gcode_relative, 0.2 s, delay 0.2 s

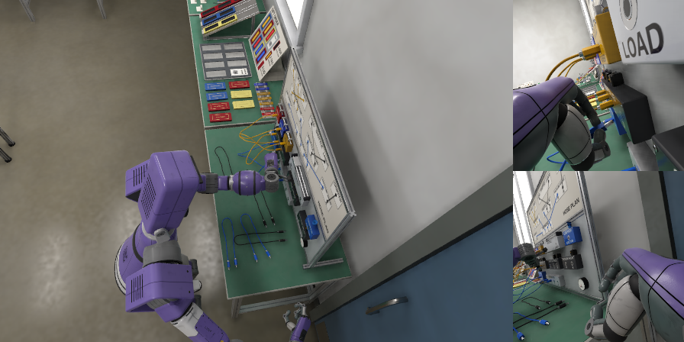R 475 -264 120, -10 86 -50, 80 37 47, 12, tips 18 28 106, 18 66 108, 6 43 74, -10 40 66. L 560 435 146, 34 47 -81, 6 -87 -48, 1, tips 19 -34 106, 19 -55 108, 6 -45 63, -11 -43 56. Base. Camera 167 -446 1576, 17 50 -85, 98 -19 8

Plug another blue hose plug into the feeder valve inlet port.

T1 G91 G1 X0.0 Y0.0 Z0.0 A0.0 B0.0 C0.0 S12.0
T2 G91 G1 X3.7 Y1.0 Z0.7 A-0.4 B-0.2 C-1.3 S0.0
